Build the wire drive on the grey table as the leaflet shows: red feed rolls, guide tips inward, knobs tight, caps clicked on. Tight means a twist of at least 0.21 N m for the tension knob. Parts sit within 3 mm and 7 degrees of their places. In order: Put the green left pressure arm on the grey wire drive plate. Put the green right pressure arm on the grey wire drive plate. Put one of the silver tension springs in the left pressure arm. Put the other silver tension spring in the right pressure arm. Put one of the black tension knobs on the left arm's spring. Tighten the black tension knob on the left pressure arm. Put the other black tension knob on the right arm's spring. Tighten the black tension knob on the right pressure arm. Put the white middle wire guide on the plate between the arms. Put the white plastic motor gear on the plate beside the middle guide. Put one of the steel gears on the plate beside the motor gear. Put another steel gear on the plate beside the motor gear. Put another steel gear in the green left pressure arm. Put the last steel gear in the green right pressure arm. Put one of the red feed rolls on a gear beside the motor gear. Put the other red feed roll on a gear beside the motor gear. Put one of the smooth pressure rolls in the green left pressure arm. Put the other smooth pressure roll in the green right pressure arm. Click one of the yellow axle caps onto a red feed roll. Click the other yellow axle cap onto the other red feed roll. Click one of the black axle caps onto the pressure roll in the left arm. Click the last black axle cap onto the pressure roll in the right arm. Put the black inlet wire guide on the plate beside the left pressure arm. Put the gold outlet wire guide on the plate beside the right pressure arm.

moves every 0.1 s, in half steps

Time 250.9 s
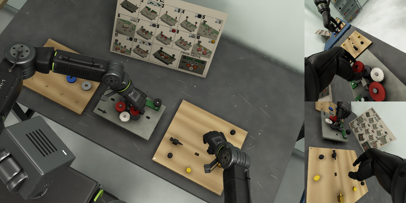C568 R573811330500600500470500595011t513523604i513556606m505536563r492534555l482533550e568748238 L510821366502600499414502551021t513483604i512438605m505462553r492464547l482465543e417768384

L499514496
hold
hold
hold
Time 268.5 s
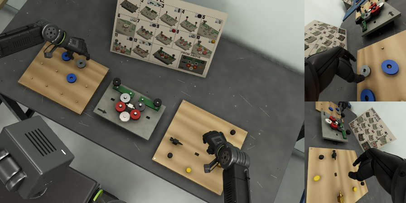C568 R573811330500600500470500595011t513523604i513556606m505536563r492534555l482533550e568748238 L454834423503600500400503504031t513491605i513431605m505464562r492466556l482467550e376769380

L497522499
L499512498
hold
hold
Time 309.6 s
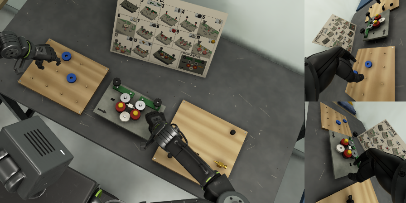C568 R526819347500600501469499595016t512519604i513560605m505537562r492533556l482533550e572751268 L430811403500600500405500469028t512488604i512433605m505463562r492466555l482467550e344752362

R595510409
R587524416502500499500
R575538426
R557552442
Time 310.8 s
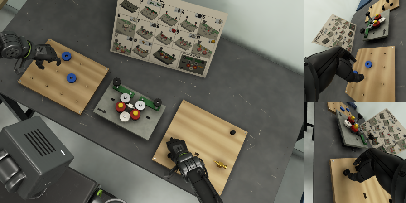C568 R544836329499600503470497595016t512519604i513560605m505537562r492533556l482533550e570754246 L431811403500600500405500469028t512488604i512433605m505463562r492466555l482467550e344752362

hold
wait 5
R497500499
hold
hold
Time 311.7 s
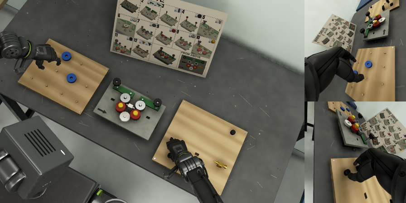C568 R544837329499600502470498595016t512519604i513560605m505537562r492533556l482533550e570754246 L431811403500600500405500469028t512488604i512433605m505463562r492466555l482467550e344752362

hold
R499510498
R499520498
R499532498
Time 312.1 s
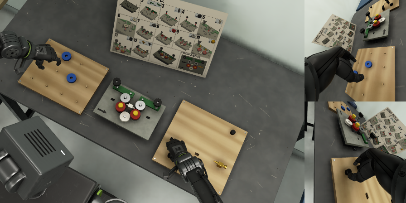C568 R544839329499600502469498595016t512519604i513560605m505537562r492533556l482533550e571754247 L431811403500600500405500469028t512488604i512433605m505463562r492466555l482467550e344752362

R500534500
R499532498500502500500
R499522498
R499512498
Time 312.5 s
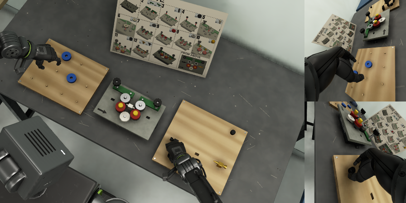C568 R544844330499600502470498595016t512519604i513560605m505537562r492533556l482533550e571756250 L431811403500600500405500469028t512488604i512433605m505463562r492466555l482467550e344752362

hold
hold
Rt500502500i500498500
Rt500508500i500493500
Rt500511500i500489500
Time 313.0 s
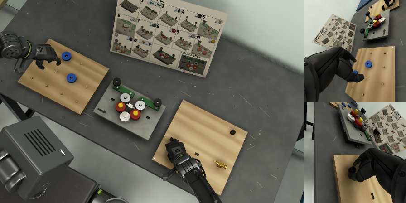C568 R544844330499600502470498595012t512522604i513557605m505537562r492533556l482533550e571757250 L431811403500600500405500469028t512488604i512433605m505463562r492466555l482467550e344752362

Rt500504499i500497499l500500499
Rt501507498i501493498m500500498r500500498l500500498
Rt502510496i502490496m500500497
Rt501510497r500500497l501500498
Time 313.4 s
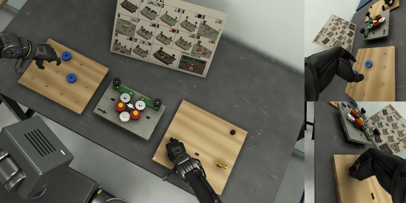C568 R544844330499600502470498595006t513526604i513553605m505537561r492533554l482533549e571757250 L431811403500600500405500469028t512488604i512433605m505463562r492466555l482467550e344752362

Rm500500497l501500498
Ri501491498r500500498
Rt501508498i501493498m500500497r500500498l500500498
Rr500500498l500500498
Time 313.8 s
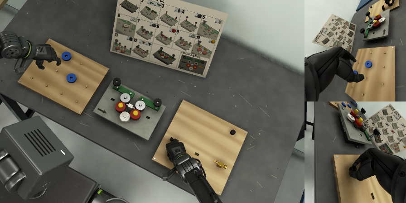C568 R544844330499600502470498595006t513526604i513553605m505537558r492533552l483533547e571757250 L431811403500600500405500469028t512488604i512433605m505463562r492466555l482467550e344752362

Rm500500497r500500498
Rr500500498l500500498
R497490499
R497474499m500500498r500501498l500501499
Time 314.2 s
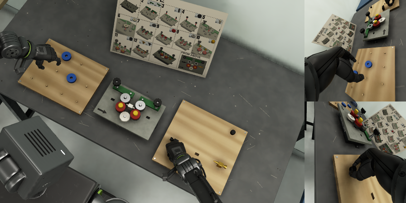C568 R544844330499600502470498595006t513526604i513553605m505537555r492533549l482533544e571757250 L431811403500600500405500469028t512488604i512433605m505463562r492466555l482467550e344752362

R496448501
R492422507
R479404521e502470485
R466398538t501509498m500501499r499501499l500501499e505472509
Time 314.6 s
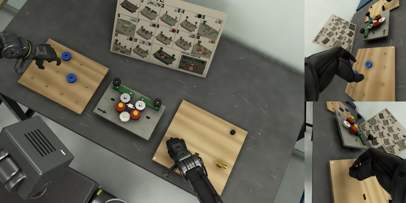C568 R543833331499600502470498595006t513526604i513553605m505537553r492534548l482534544e570753246 L431811403500600500405500469028t512488604i512433605m505463562r492466555l482467550e344752362

R449408556t501510497i501491497
R435424573
R424444585r500501500
R420462590
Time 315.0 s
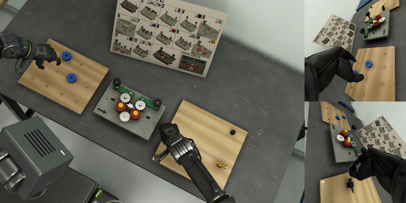C568 R534820342499600502470498595006t513527604i513553605m505538552r491535547l482535543e572750256 L431811403500600500405500469028t512488604i512433605m505463562r492466555l482467550e344752362

R416476594
R415486596e488504636
R413494597e477506639
R415498596
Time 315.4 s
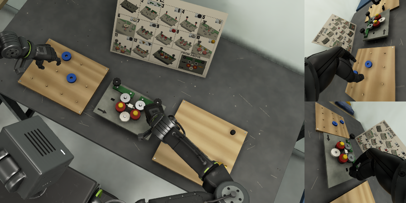C568 R520817358499600501470498595006t513527604i513553605m505538552r492536547l482535543e571751278 L431811403500600500405500469028t512488604i512433605m505463562r492466555l482467550e344752362

R420502590
R427504582503498501500
R435508573
R444510562
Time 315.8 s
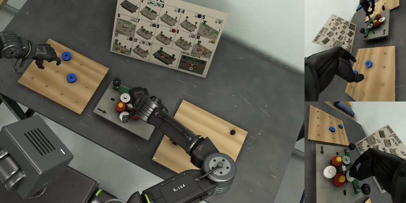C568 R507818372499600502470498595006t513527604i513553605m505538552r492536547l482535543e565753296 L430811403500600500405500469028t512488604i512433605m505463562r492466555l482467550e344752362

R453514551
R465518541
R475522527502500499500
R487522512e484510522
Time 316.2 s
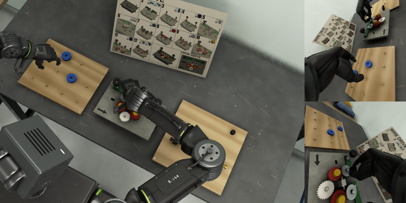C568 R500821380499600502469498595006t513527604i513553605m505538552r492536547l482535543e559756305 L430811403500600500405500469028t512488604i512433605m505463562r492466555l482467550e344752362

R495518504
R501514497
R501508497
hold
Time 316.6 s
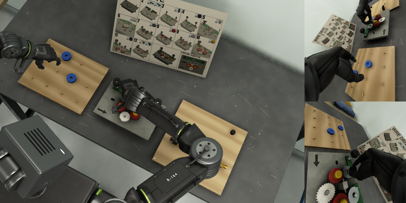C568 R500823381499600502469498595006t513527604i513553605m505538552r492536547l482535543e558757306 L430811403500600500405500469028t512488604i512433605m505463562r492466555l482467550e344752362

R501502497
hold
hold
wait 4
R503498495
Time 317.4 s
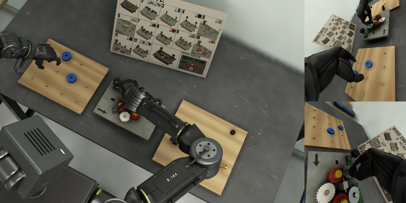C568 R500824381499600502469497595006t513527604i513553605m505538552r492536547l482535543e558758306 L430811403500600500405500469028t512488604i512433605m505463562r492466555l482467550e344752362

hold
hold
R501498497
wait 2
R499500498
R499504498
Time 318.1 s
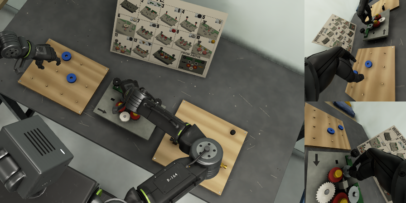C568 R500824381499600502469497595006t513527604i513553605m505538552r492536547l482535543e558758306 L430811403500600500405500469028t512488604i512433605m505463562r492466555l482467550e344752362

R499510496
R499512496
R501514496
R501512497
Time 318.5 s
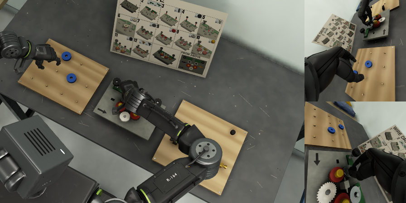C568 R500825381499600502469497595006t513527604i513553605m505538552r492536547l482535543e558759306 L430811403500600500405500469028t512488604i512433605m505463562r492466555l482467550e344752362

R501514497
R499514498
R499512498
hold
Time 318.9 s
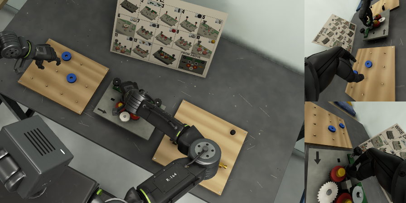C568 R500828381499600502469497595006t513527604i513553605m505538552r492536547l482535543e558760306 L430811403500600500405500469028t512488604i512433605m505463562r492466555l482467550e344752362

hold
hold
Rt500507498i501493498
Rt500502500i500498500
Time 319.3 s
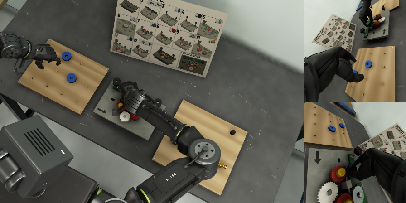C568 R500828381499600502469497595006t513527604i513553605m505538552r492536547l482535543e558761306 L430811403500600500405500469028t512488604i512433605m505463562r492466555l482467550e344752362

Rt500499500i500501500
Rt500499500i500501500
Rt500498500i500502500
Rt500498500
hold
Rt500497500m500499503r500499502l500499501
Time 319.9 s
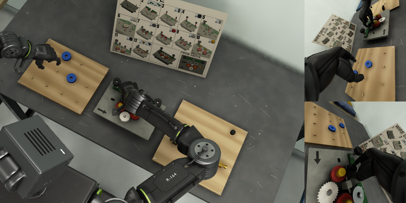C568 R500828381499600502469497595010t512524604i513556605m505538552r492536547l482535543e558761306 L430811403500600500405500469028t512488604i512433605m505463562r492466555l482467550e344752362

R501496497i500501500m500498506r500499503l500498504
R501486497497500499500t500498500i500502500m500499507l500499503
R501476497495500497500t500498500m500498504r500499505
R501470496m500500504l501499503
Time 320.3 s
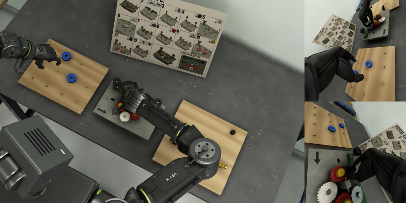C568 R500827381500600501469499595013t512521604i513558605m505536559r492534551l482534546e558759307 L430811403500600500405500469028t512488604i512433605m505463562r492466555l482467550e344752362

R503474489m500500502r500500504
R508482479r500500502
R510492472m500501501l500500501
R511502476l500500501
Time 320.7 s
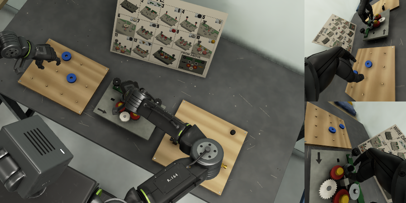C568 R501823379500600500469500595014t512521604i513558605m505536561r492534555l482533549e559757305 L430811403500600500405500469028t512488604i512433605m505463562r492466555l482467550e344752362

R505510484m500501501l500500501
R504516492
R501520496
R501524497
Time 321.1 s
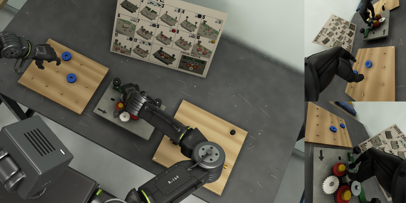C568 R501825377500600501469499595014t512520604i513557605m505537562r492534555l482533550e560758304 L430811403500600500405500469028t512488604i512433605m505463562r492466555l482467550e344752362

R501528496
R503528495
Ri500502502
hold
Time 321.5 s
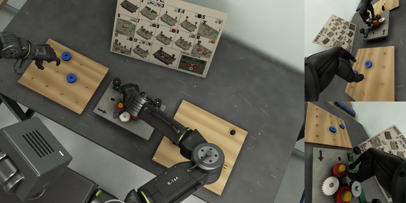C568 R501825378500600503469497595013t512520604i513556604m505537562r492534555l482533550e560759304 L430811403500600500405500469028t512488604i512433605m505463562r492466555l482467550e344752362

Ri500503503
Ri500504503
Ri500505503
R502520493i500506502
R503506495i500507502e498488507
R508490493t500499500i500508501
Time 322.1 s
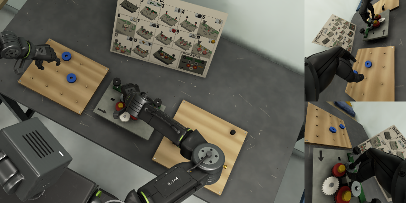C568 R501824377500600502469498595013t512520604i513556606m505537562r492534555l482533550e560759303 L430811403500600500405500469028t512488604i512433605m505463562r492466555l482467550e344752362

R517476493i500508501
R541464489i499508500
R571458480i500500499
R602464472i500496499
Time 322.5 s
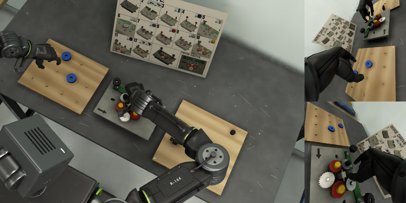C568 R507820376500600500469500595018t512520604i513564606m505537562r492534555l482533550e563754300 L430811403500600500405500469028t512488604i512433605m505463562r492466555l482467550e344752362

R624474469
R635482468e536470415
R639488469501500502500e530472417
R639492469i500499500
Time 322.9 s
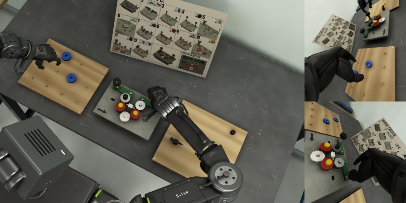C568 R525817372500600500469500595017t512519604i513561606m505537562r492534555l482533550e569749286 L430811403500600500405500469028t512488604i512433605m505463562r492466555l482467550e344752362

R639494469
R638494467
R638496467
R638500467
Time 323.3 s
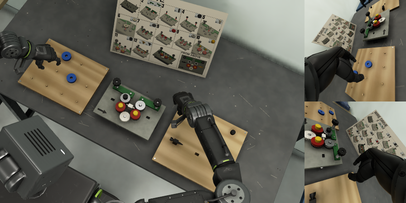C568 R548816367499600501469499595016t512519604i513560606m505537562r492534555l482533550e572748275 L430811403500600500405500469028t512488604i512433605m505463562r492466555l482467550e344752362

R637502467502500499500
R637508467
R637510467e501516489
R637516467
